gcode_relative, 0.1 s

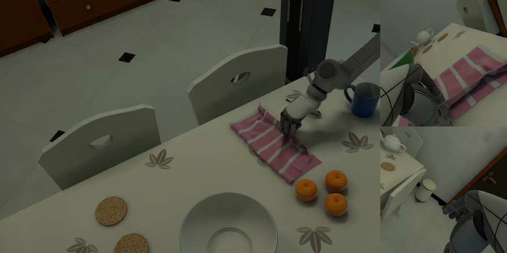R 552 104 401, 0 0 -100, 100 0 0, 104, tips 9 -10 133, 25 112 135, 7 113 135, -11 113 131. L 412 600 15, 20 3 -98, -97 -11 -20, 0, tips 18 -44 123, 19 -58 125, 7 -48 68, -11 -47 60. Camera 956 1273 1057, -20 -63 -75, -89 45 -13

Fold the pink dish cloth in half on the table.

G4 P0
